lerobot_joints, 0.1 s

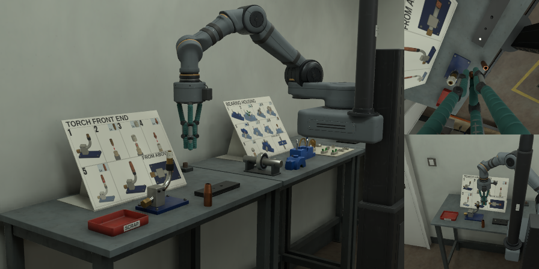R joints 2 -66 45 78 -18 67 -115, 407 391 1036, -1 0 -100, -33 -95 1, 13. Torso joints 873. Base. Camera -574 1620 1306, 60 -79 -15, -80 -61 0
{"j1.pos": 1.8, "j2.pos": -65.9, "j3.pos": 44.7, "j4.pos": 78.4, "j5.pos": -18.0, "j6.pos": 67.3, "j7.pos": -115.4, "grip.pos": 10, "t1.pos": 872.6, "forward.pos": 0.0, "left.pos": 0.0, "turn_left.pos": 0.0}

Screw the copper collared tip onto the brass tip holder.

{"j1.pos": -6.6, "j2.pos": -55.7, "j3.pos": 47.3, "j4.pos": 69.0, "j5.pos": -21.0, "j6.pos": 75.0, "j7.pos": -140.2, "grip.pos": 0, "t1.pos": 872.5, "forward.pos": 0.0, "left.pos": 0.0, "turn_left.pos": 0.0}
